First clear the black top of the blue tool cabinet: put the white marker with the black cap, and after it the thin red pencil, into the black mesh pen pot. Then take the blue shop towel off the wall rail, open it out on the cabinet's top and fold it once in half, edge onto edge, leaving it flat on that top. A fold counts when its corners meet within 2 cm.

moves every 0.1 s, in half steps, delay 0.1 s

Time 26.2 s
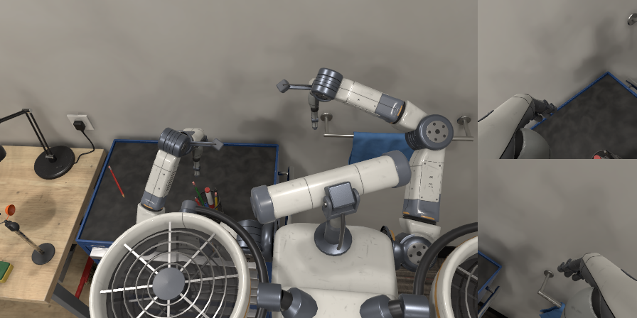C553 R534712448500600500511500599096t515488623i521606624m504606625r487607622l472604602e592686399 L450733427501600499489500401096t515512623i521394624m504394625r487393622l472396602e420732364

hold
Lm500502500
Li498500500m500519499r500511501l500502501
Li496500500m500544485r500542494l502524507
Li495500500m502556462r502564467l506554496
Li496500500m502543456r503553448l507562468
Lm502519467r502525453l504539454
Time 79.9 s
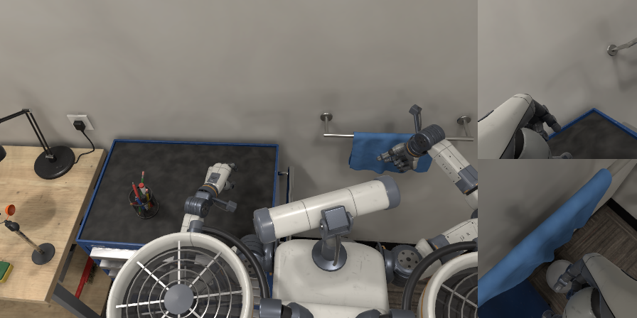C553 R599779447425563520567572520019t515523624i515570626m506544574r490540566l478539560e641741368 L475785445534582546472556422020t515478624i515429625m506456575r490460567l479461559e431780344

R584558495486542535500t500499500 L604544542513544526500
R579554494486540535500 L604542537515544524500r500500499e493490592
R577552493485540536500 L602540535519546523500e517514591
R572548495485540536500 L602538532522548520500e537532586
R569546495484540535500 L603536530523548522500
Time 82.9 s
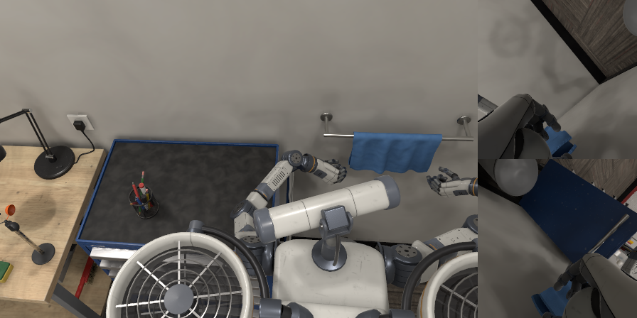C553 R646812452473525593422550463020t515522624i515571626m506544574r490540567l478539560e636761371 L568811465571537560450466580020t515478624i515429625m506456575r490460566l479461560e481785405

R471520522 L541510500
R470516523 L538506502
R470510523 L537504504
R473504521 L532502505
R478502518 L527502505
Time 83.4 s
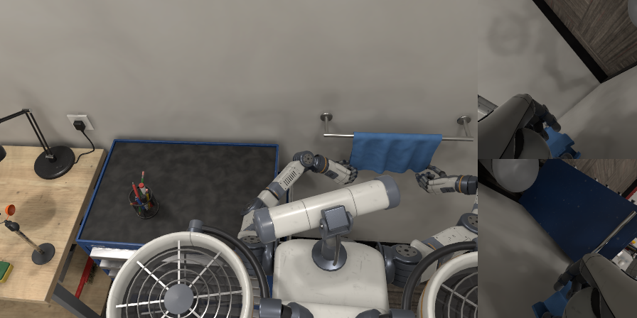C553 R638815458473525593422550463020t515522624i515571626m506544574r490540567l478539560e635763373 L578812465571537560450466580020t515478624i515429625m506456575r490460566l479461560e490783407

R486502511 L514502503
L506500500
hold
hold
hold
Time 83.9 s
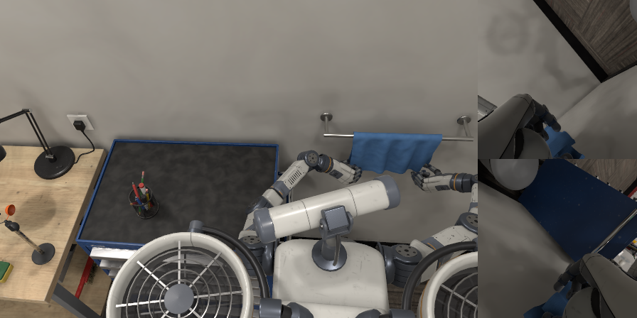C553 R636816460473525593422550463020t515522624i515571626m506544574r490540567l478539560e634763374 L580813465571537560450466580020t515478624i515429625m506456575r490460566l479461560e492783407

hold
hold
hold
hold
hold
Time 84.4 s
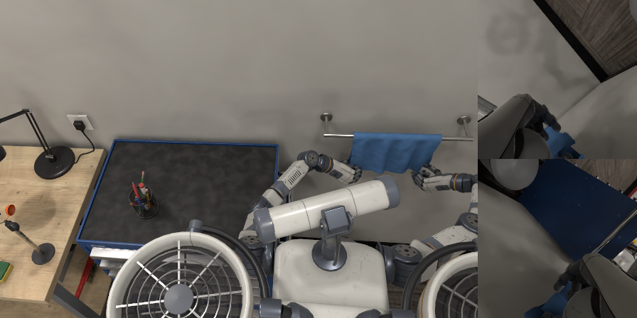C553 R636816460473525593422550463020t515522624i515571626m506544574r490540567l478539560e634763374 L580813465571537560450466580020t515478624i515429625m506456575r490460566l479461560e492783407

hold
hold
hold
R501494501t500505500i500494500 L499498501t500496500i500504500
R504490502 L497496503
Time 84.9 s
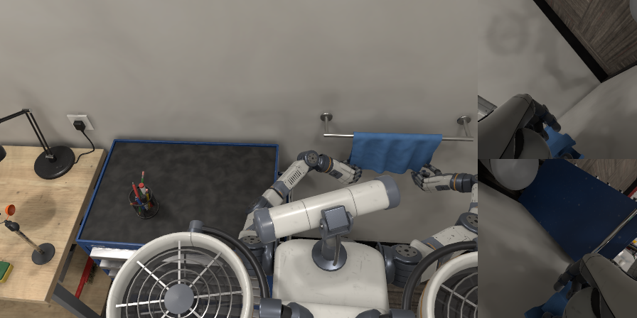C553 R637815460473525593422550463019t515523624i515570626m506544574r490540567l478539560e634763374 L580813465571537560450466580019t515477624i515429625m506456575r490460566l479461560e492783407

R504488502t500505500i500493499 L496496504t500496500i500504500
R503490500t500504500i500493499 L496496504t500496500i500505500
R503494500t500504500i500494500 L497496503
R504496502t500504500 L497498503t500497500i500505500
R503496503t500504500i500496500 L497498503t500497500i500505500
